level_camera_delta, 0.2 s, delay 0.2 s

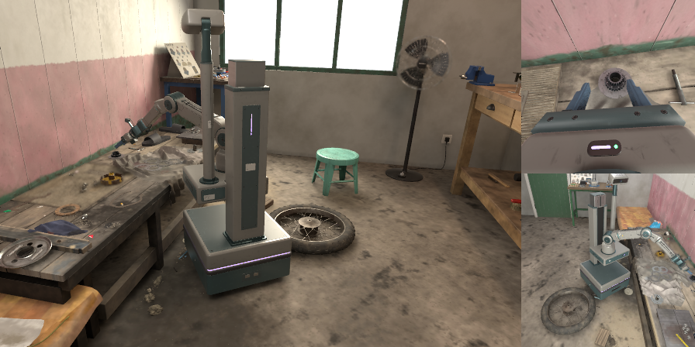R -845 660 2189, -76 61 21, 25 -1 97, 68. Base. Camera 750, 1 35 94, 100 -3 0

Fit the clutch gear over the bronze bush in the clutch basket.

R494503520500503500500 B500500500
